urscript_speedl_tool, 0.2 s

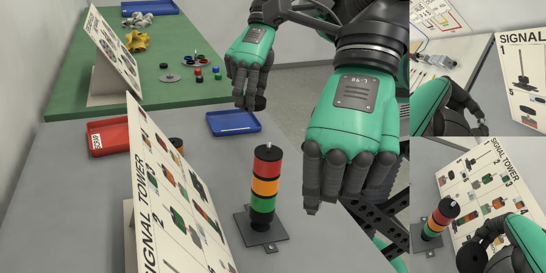R 93 284 597, 0 100 0, -52 0 -85, 43, tips 15 17 124, 24 75 125, 6 75 125, -10 41 57, -22 41 51. L 117 245 271, -1 100 -1, 43 1 90, 1, tips 14 -35 124, 17 -58 125, 6 -45 63, -10 -43 56, -22 -42 51. Base. Camera 518, 0 53 85, 100 1 0

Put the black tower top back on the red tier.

speedl(in_tool([0.134, 0.167, -0.063, 0.00, 0.00, -0.23]), a=5) # right
rq_move(180) # right
set_thumb([-0.005, 0.003, -0.004]) # right
set_index([0.000, 0.000, 0.000]) # right
set_middle([0.000, 0.000, 0.000]) # right
set_ring([-0.001, 0.006, -0.003]) # right
set_little([-0.002, 0.006, -0.002]) # right
speedl(in_tool([0.000, 0.000, 0.000, 0.00, 0.00, 0.00]), a=5) # left
rq_move(255) # left
set_thumb([0.000, 0.000, 0.000]) # left
set_index([0.000, 0.000, 0.000]) # left
set_middle([0.000, 0.000, 0.000]) # left
set_ring([0.000, 0.000, 0.000]) # left
set_little([0.000, 0.000, 0.000]) # left
set_base([0.000, 0.000, 0.00])
